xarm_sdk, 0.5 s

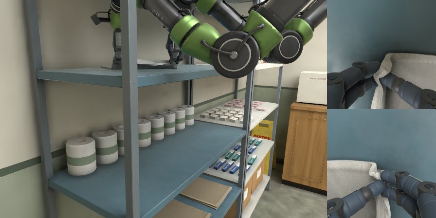R 589 119 1275, 15 -9 -98, -85 50 -18, 0, tips 0 -4 140, 12 7 145, -12 6 144. L 687 283 1276, 15 -9 -98, 85 -50 18, 0, tips 0 6 141, 12 -9 145, -12 -10 145. Camera 136 831 1281, 56 -80 -21, -82 -57 1
right.set_servo_cartesian([589.3, 119.2, 1275.4, -169.9, -0.1, -120.7])
right.set_gripper_position(0)
right.move_thumb(0.0, -4.3, 140.1)
right.move_index(11.5, 7.3, 144.5)
right.move_middle(-11.5, 6.3, 144.2)
left.set_servo_cartesian([687.1, 283.3, 1275.5, 169.9, 0.3, 59.5])
left.set_gripper_position(0)
left.move_thumb(0.0, 6.5, 141.3)
left.move_index(11.5, -9.0, 144.5)
left.move_middle(-11.5, -9.8, 144.7)

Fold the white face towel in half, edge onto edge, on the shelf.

right.set_servo_cartesian([639.2, 81.1, 1304.6, -158.2, 0.1, -120.8])
right.move_thumb(0.0, 8.8, 134.2)
right.move_index(11.5, -5.9, 138.4)
right.move_middle(-11.5, -6.8, 138.2)
left.set_servo_cartesian([735.9, 246.6, 1305.2, 158.4, 0.3, 59.6])
left.move_thumb(0.0, -8.0, 133.9)
left.move_index(11.5, 4.6, 138.5)
left.move_middle(-11.5, 3.5, 139.1)
